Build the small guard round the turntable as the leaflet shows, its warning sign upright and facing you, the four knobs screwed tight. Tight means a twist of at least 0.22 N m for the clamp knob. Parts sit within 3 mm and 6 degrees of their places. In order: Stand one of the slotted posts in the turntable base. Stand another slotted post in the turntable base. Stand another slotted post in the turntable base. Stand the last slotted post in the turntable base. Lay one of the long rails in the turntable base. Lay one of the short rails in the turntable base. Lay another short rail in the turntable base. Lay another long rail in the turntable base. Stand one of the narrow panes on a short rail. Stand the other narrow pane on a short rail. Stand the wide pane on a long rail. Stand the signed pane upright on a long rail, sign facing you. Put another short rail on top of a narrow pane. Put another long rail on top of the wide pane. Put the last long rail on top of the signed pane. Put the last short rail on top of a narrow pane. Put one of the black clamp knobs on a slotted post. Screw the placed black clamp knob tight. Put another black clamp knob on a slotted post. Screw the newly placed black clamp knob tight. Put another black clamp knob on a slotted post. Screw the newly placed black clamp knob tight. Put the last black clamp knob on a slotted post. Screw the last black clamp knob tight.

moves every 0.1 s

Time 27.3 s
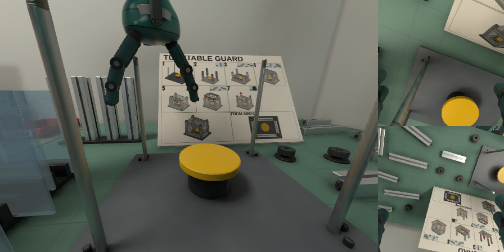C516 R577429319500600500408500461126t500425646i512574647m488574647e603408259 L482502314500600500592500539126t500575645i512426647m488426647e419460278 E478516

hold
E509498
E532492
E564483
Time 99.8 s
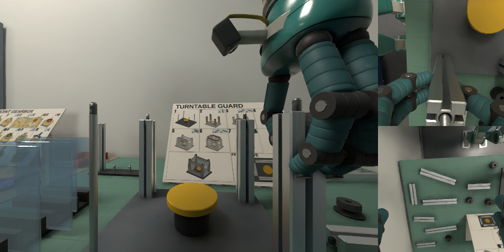C499 R613435267500600500400500510126t500425646i512574647m488574647e608413202 L527506280500600499509501600019t500518644i512482646m488482646e456427292 E506500

Lt500503500i500497500m500497500
Lt500504500i500496500m500496500
Lt500516501i500488501m500487501
Lt500523501i500485501m500485501
Lt500525501
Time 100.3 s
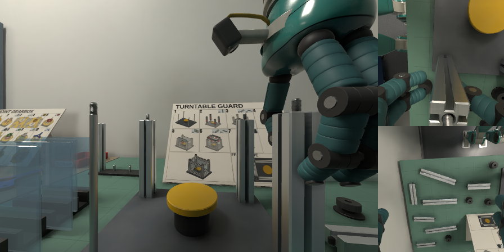C499 R613435266500600500400500510126t500425646i512574647m488574647e608413202 L527506279500600498509502600034t500523644i512472647m488471646e456427292 E506500

Lt500525500i500492500m500493500
Lt500525500
Lt500524500
hold
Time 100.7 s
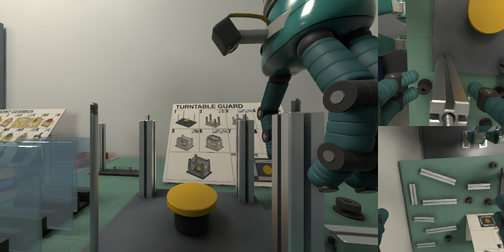C499 R613435267500600500400500510126t500425646i512574647m488574647e608413202 L527506279500600499509501600060t500542644i512465647m488465646e456427292 E506500

Lt500495501
Lt500487501
Lt500487501
hold
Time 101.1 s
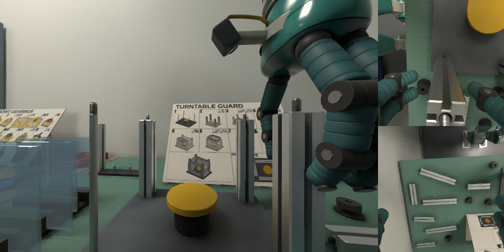C499 R613435267500600500400500510126t500425646i512574647m488574647e608413202 L527506280500600499509501600059t500540645i512464647m488464646e456427292 E506500

hold
L500499500
L500495499
L500489500
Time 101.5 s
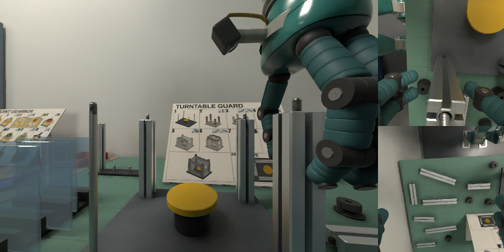C499 R613435267500600500400500510126t500425646i512574647m488574647e608413202 L527505279500600499509501600056t500538645i512464647m488464646e456427292 E506500

L499483500
L499478500
L500471500501501500500
L501466501
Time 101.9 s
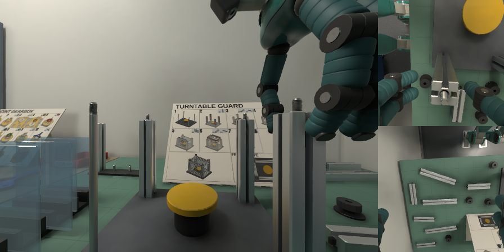C499 R613435267500600500400500510126t500425646i512574647m488574647e608413202 L527496280500600499509501600056t500538645i512464647m488464646e454423289 E506500

L497467503
L490471507
L480482515
L472492521
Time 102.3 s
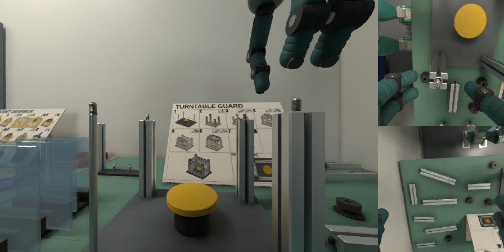C499 R613435267500600500400500510126t500425646i512574647m488574647e608413202 L523484283500600500510500600056t500538645i512464647m488464646e448420288 E506500

L467499525
L466500527
L465500527
L464499527e467505499
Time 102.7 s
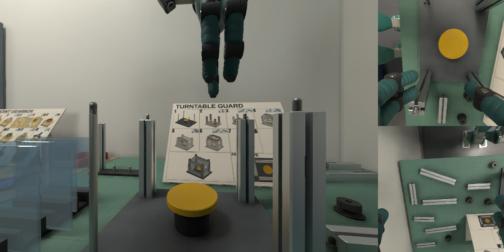C499 R613435267500600500400500510126t500425646i512574647m488574647e608413202 L508483294500600499510501600056t500538645i512464647m488464646e433423290 E506500

L464500526
L465501526
L466501526
L466499527
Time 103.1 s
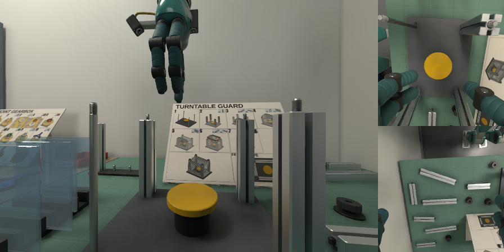C499 R613435267500600500400500510126t500425646i512574647m488574647e608413202 L494483305500600499510501600056t500538645i512464647m488464646e420426289 E506500

L466500527
L466500527
L465500528e480506494
L465499528
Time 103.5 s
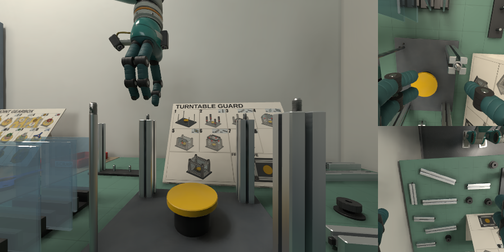C499 R613435267500600500400500510126t500425646i512574647m488574647e608413202 L477483318500600499510501600056t500538645i512464647m488464646e409430287 E506500

L466499527
L467499526
L466499526
L465499527
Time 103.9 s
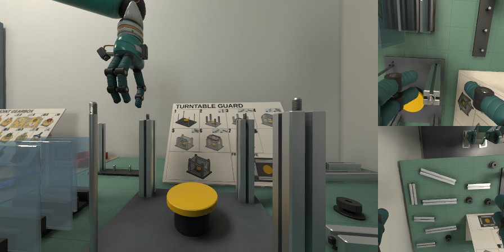C499 R613435267500600500400500510126t500425646i512574647m488574647e608413202 L462482330500600499510501600056t500538645i512464647m488464646e403434286 E506500

L466500528
L467501528
L467501527
L466500526e498503500
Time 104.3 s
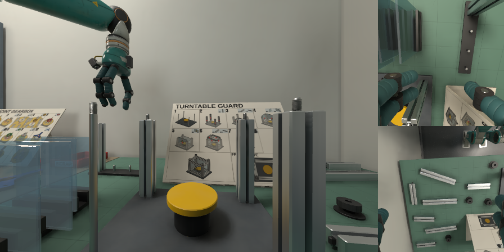C499 R613435267500600500400500510126t500425646i512574647m488574647e608413202 L447483342500600499510501600056t500538645i512464647m488464646e400437286 E506500

L466500526e500502501
L467500527
L467501527
L467502526
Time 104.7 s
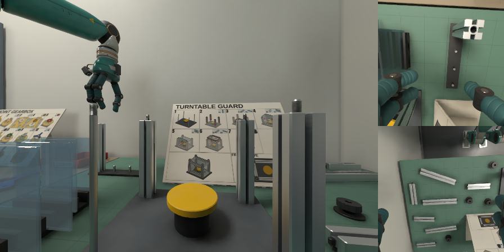C499 R613435267500600500400500510126t500425646i512574647m488574647e608413202 L432483354500600499510501600056t500538645i512464647m488464646e402439288 E506500

L468501526
L469505524
L477515517
L487526509
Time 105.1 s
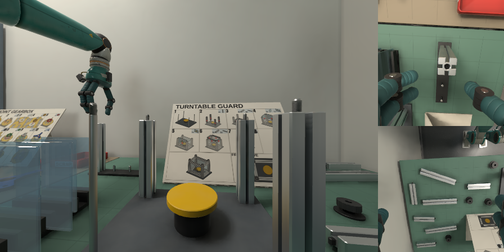C499 R613435267500600500400500510126t500425646i512574647m488574647e608413202 L420485363500600499510501600056t500538645i512464647m488464646e406443292 E506500

L495533504
L499536502
L500532501501500500500
L500525501
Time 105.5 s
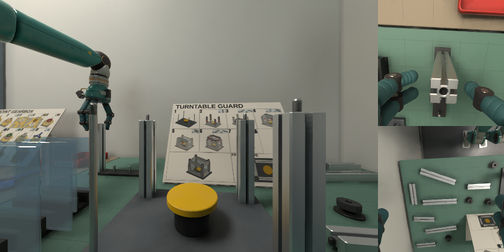C499 R613435267500600500400500510126t500425646i512574647m488574647e608413202 L418501365500600500510500600056t500538645i512464647m488464646e402449292 E506500

L500518500
L500513500
L500507500
hold
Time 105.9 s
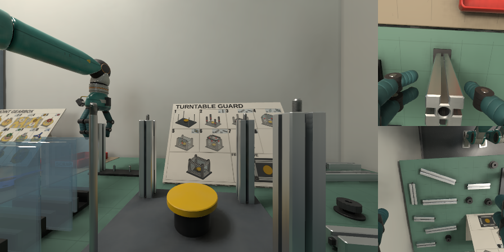C499 R613435267500600500400500510126t500425646i512574647m488574647e608413202 L418507365500600500510500600056t500538645i512464647m488464646e401451292 E506500

L500500500
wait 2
L499500499t500495500i500505500m500505500
L499500497
Lt500495500i500505500m500505500
